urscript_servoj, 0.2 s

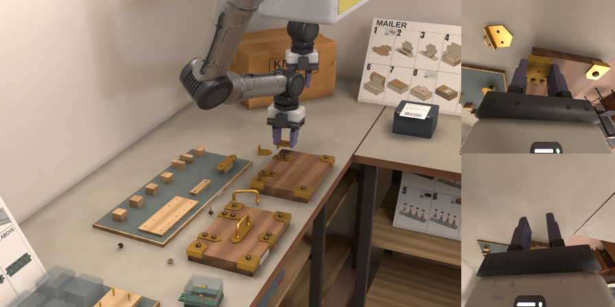R joints 29 80 -93 122 36 -48 -55, 197 -400 948, 0 0 -100, -86 -50 0, 30. L joints 30 -7 -110 83 31 -80 -159, 138 -149 864, 0 0 -100, -100 -6 0, 37. Torso joints 586. Base. Camera -539 1464 1648, 42 -80 -43, -89 -46 -1
servoj([0.4992, 1.3888, -1.6231, 2.1306, 0.6229, -0.8373, -0.9645]) # right
rq_move(174) # right
servoj([0.5281, -0.1285, -1.9244, 1.4427, 0.5431, -1.3899, -2.7819]) # left
rq_move(154) # left
set_torso([0.586])
set_base([0.000, 0.000, 0.0000])

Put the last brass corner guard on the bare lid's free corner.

servoj([0.5266, -0.1291, -1.9243, 1.4371, 0.5437, -1.3864, -2.7840]) # left
rq_move(181) # left
set_base([0.000, 0.000, -0.0005])
